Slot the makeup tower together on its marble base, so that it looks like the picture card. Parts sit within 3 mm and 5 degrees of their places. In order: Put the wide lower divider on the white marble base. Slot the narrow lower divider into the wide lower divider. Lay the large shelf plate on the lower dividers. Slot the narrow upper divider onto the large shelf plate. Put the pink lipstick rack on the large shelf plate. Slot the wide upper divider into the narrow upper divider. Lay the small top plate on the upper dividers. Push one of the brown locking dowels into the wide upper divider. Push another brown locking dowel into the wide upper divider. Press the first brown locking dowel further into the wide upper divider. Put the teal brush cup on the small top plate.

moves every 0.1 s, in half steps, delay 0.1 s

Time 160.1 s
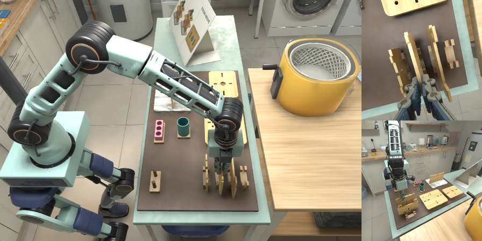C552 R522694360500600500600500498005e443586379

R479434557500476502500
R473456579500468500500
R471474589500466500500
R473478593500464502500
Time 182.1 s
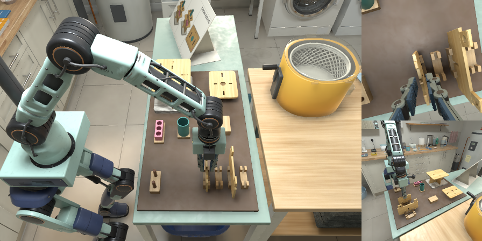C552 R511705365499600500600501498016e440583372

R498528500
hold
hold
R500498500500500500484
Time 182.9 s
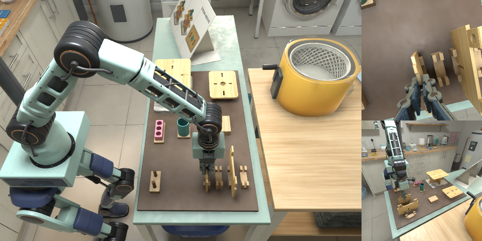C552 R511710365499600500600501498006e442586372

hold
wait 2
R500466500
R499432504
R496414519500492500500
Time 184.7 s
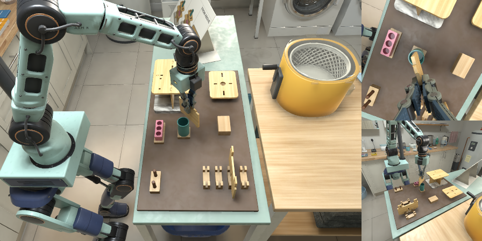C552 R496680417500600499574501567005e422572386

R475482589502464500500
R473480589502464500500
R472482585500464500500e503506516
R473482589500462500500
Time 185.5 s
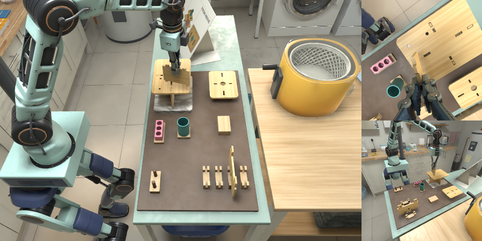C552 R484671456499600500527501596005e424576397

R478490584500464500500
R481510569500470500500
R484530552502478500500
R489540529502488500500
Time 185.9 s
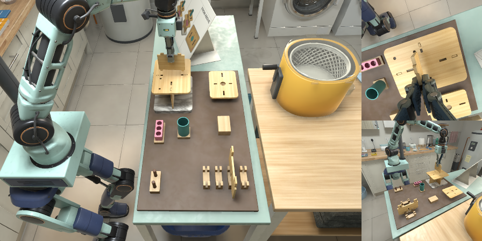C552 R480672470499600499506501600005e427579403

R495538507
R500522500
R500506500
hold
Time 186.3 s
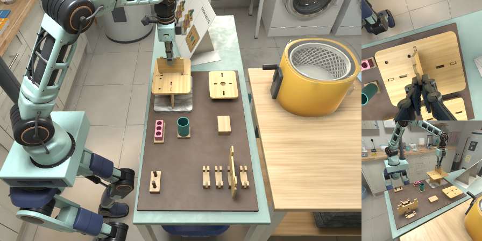C552 R479679472500600500503500600005e429581406

hold
R500506498
R502512498498498498500
R502514500
R500514502
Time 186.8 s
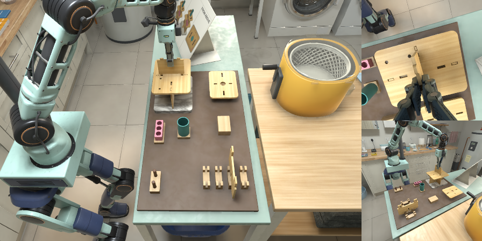C552 R480681472500600499502501600005e429582406

R500514500
R500512500
hold
hold
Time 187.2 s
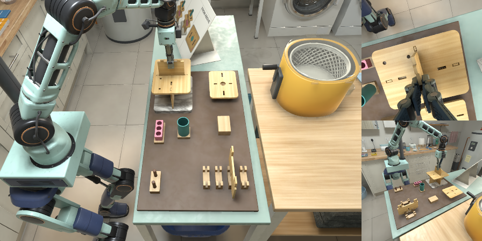C552 R480683472500600499502501600005e430582407

R500500500
hold
hold
hold
R500500500500500500516
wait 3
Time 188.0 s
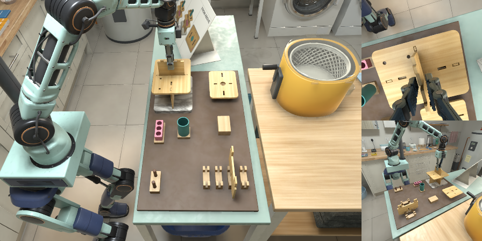C552 R480683472500600499502501600022e430582407

hold
hold
R500468500
R499438496500498500500
R495428487500490500505
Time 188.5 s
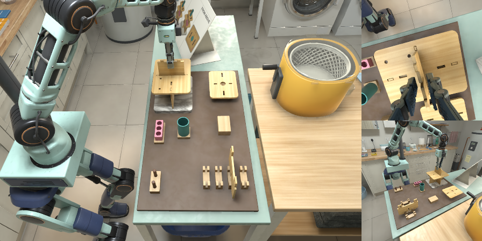C552 R480678472501600499502501600022e429582406

R493440475500480500500
R493474463500470500500
R489512453500464502500
R489532453500462502500
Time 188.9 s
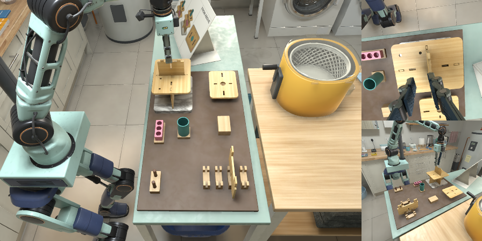C552 R477670464501600499481501598027e423576399

R489534455500462500504
R489532455498462500500
R492532457498464500503
R493532454500464500500
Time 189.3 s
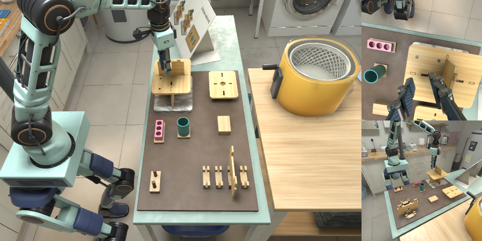C552 R475677455501600499454501589034e422573393

R491532453500462502500
R489530453500462502500
R487534456498462500505
R485532456498464500500
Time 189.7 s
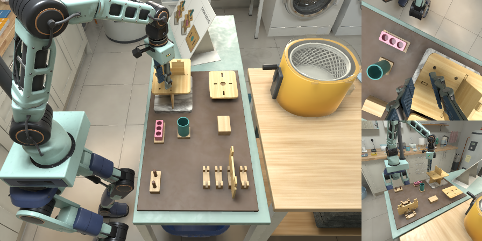C552 R473684444501600499430501571039e420572388

R485532456500464500503
R487532456500464500500
R489532455500462500500
R491532455500462500500
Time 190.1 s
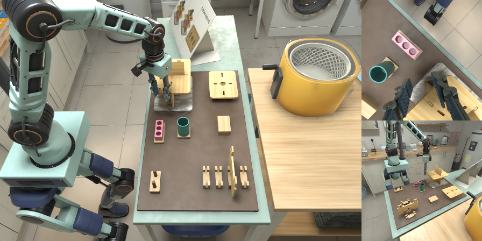C552 R470692435501600500413501549042e419571384

R491534453500464500505
R489532455498464500500
R489532453498464502503
R489530453500464502500
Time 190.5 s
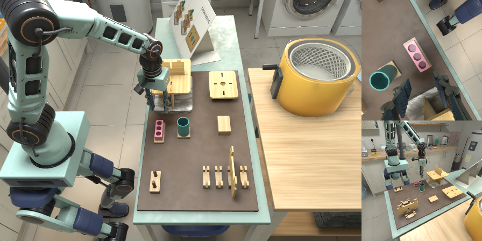C552 R467699424500600499403500523050e419570380

R489532455500464500500
R492540469500474500500
R495548483500486500500
R498532492
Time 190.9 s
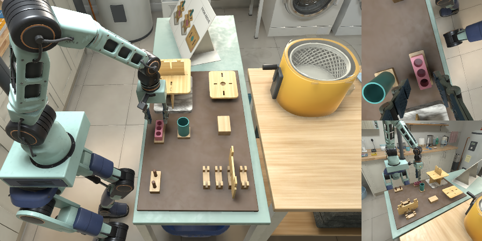C552 R466708417500600500400500503050e423572377

hold
hold
R500500500
R502504500500500500496
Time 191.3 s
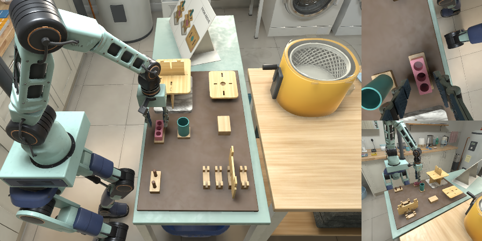C552 R465709417500600500400500503050e424573377

R502522502e522512500
R502542502498500500493e538520505
R500550502
R498544500
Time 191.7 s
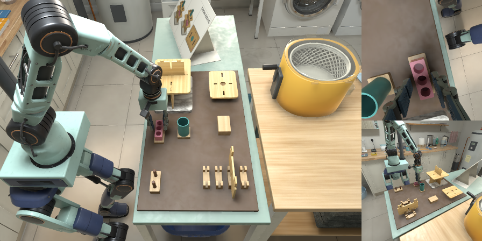C552 R466716417500600499400500503042e430576378

R498526500
hold
hold
R500500500500500500460
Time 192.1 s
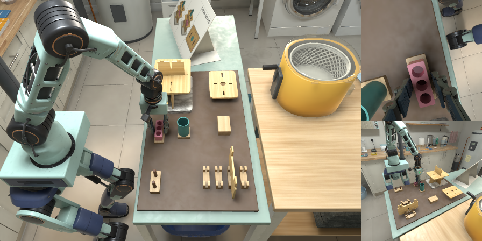C552 R466720417500600499400500503042e432578379

R500500500500500500460
R500500500500500500460
hold
hold
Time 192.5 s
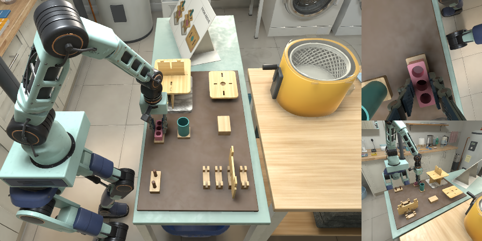C552 R466720417500600499400500503030e432578379

hold
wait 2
R500472500
R502442500
R502420500
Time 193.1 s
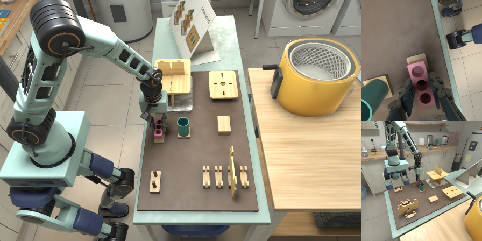C552 R466714417500600499400500503029e428575378

R502412502
R503408514
R501412528
R500426551
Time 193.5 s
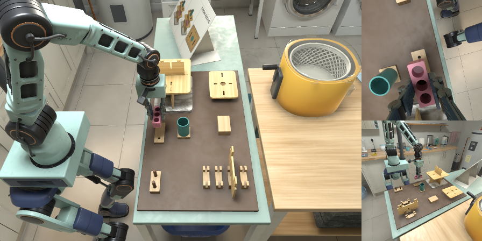C552 R466694420501600499400501503029e414568376

R500446571
R503466587
R502484593
R503492597502500500500
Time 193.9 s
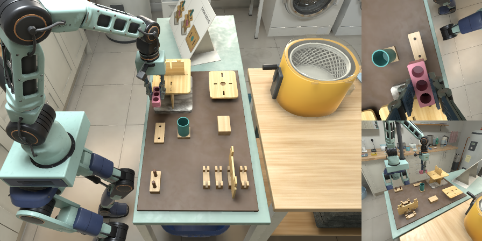C552 R466686438500600498400500503029e418570382

R503492599
R501494589
R502500573
R502512542
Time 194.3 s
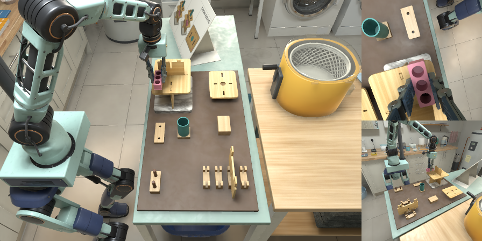C552 R467684456500600499400500503029e425574389

R501524514
R498518502
R500506500
hold
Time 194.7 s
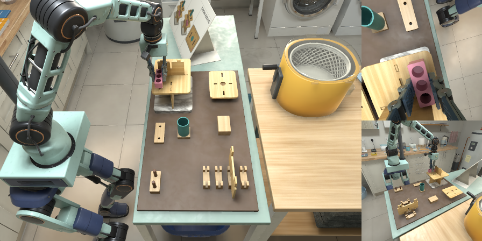C552 R467688459500600499400500503029e428577392

hold
R500508500
R502518500
R502520500
R500516502
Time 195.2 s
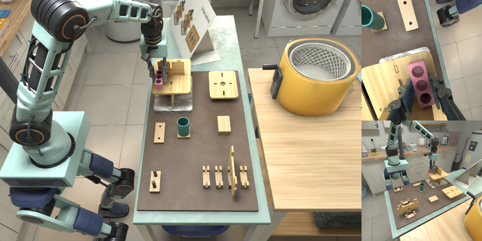C552 R467690459500600499400500503029e429577393

R498510500
hold
R500502500
hold
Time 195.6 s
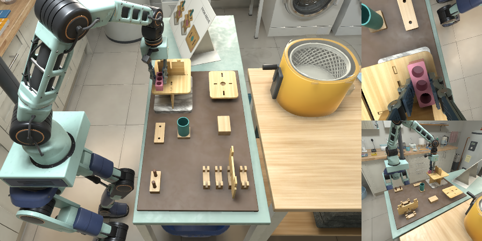C552 R467692459500600499400500503029e430578393

R500502500500498500517
hold
hold
hold
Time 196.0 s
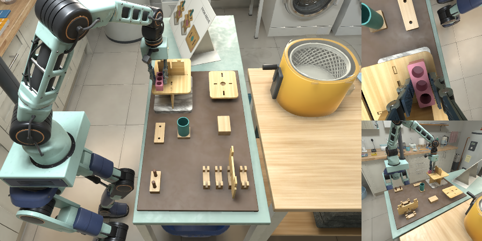C552 R467692459500600499400500502037e430578393

hold
hold
R502468498
R507440493
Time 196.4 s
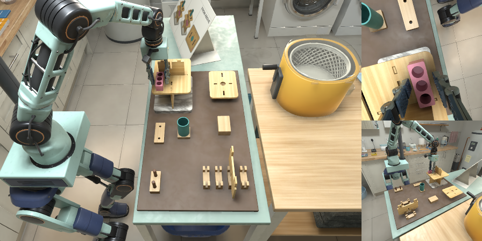C552 R467690459500600499400500502047e429577393

R524442465500500500503
R545464438500500500496
R558484421
R561500419500500500491
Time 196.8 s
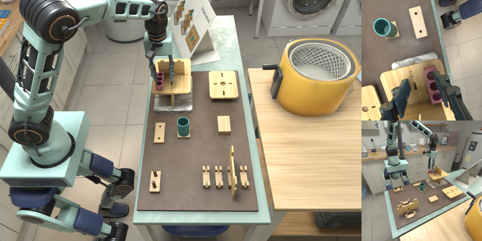C552 R476681448501600500400501502043e426574385

R563508418
R563506418
R563506416e519510464
R563506416498502500496e521514463
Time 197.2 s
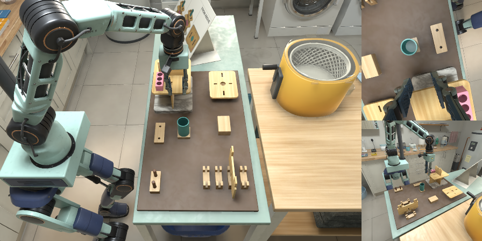C552 R489682429500600500400500502040e429575378

R565506416
R561506419
R563506416
R561508417500500498496
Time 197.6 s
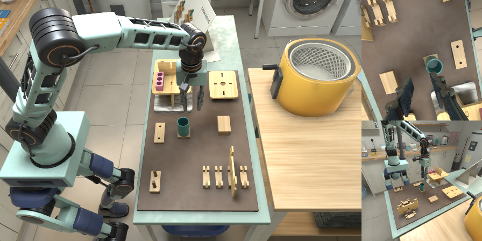C552 R501683413500600499400500503036e432578372

R561506417
R561504419
R561508415
R560510413500500500495
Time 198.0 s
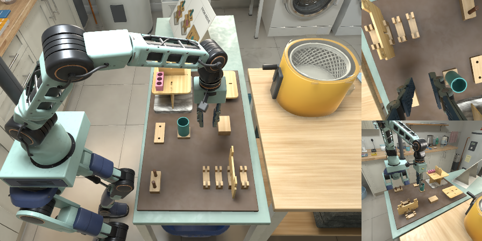C552 R516685393500600499400500503032e439585363

R561508415
R559510419
R557526426
R551542439
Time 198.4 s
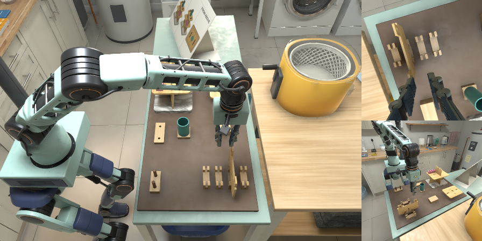C552 R529688375500600500400500503028e447594357

R533554463
R513554485500500498503
R504534497
R500512500500500498497
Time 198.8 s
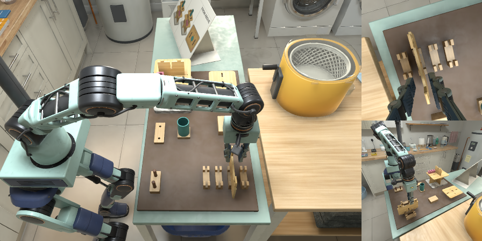C552 R534698370500600500400500502030e452601355

hold
hold
hold
hold
R500524498500500500494
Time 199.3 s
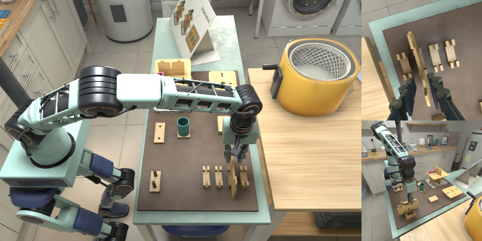C552 R534698370500600500400500502027e452600355

R498548498498500500489
R498556498
R498546500
R498526500
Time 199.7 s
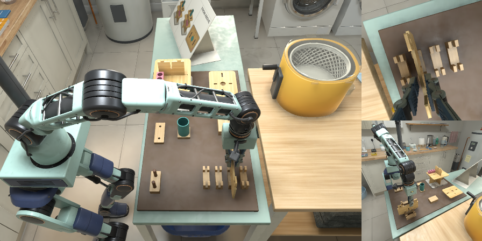C552 R533707369500600499400500503016e454604355

hold
hold
R500500500500500500484
hold
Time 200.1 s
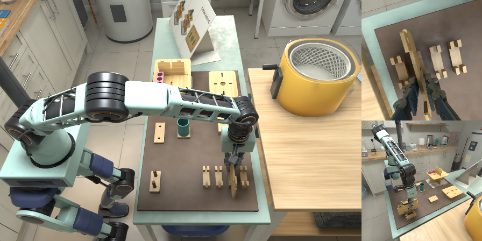C552 R533710369500600499400500502015e454604355

hold
hold
hold
hold
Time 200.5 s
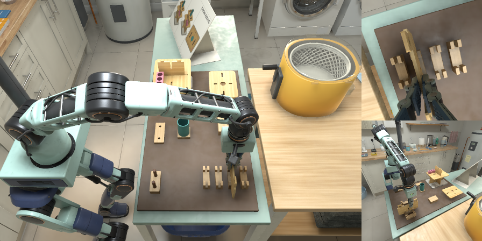C552 R533710369500600499400500502005e454604355

R500466502e491486494
R498434509e481472498
R486422531e474460513
R473430558e470456524
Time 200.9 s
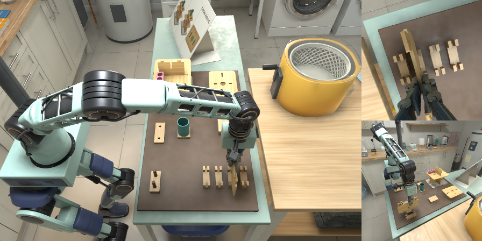C552 R533701371501600499400501503005e451599355

R464438576
R459452581
R456460586
R454462587
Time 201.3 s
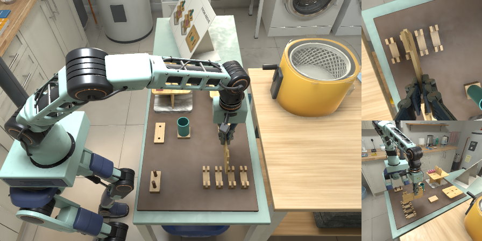C552 R525688387501600499400501503005e445589363

R454458587
R454456587
R454456589
R456456588
